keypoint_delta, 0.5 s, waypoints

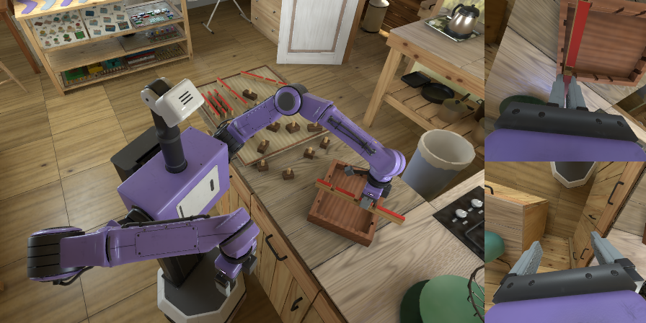R -15 730 281, 0 100 0, 56 0 83, 94. L 413 856 563, 1 100 -1, 54 0 84, 11. Base. Camera 1067, 0 75 66, 100 0 0

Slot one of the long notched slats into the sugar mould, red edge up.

R500500500 L491512560482500494518500506 B500500500
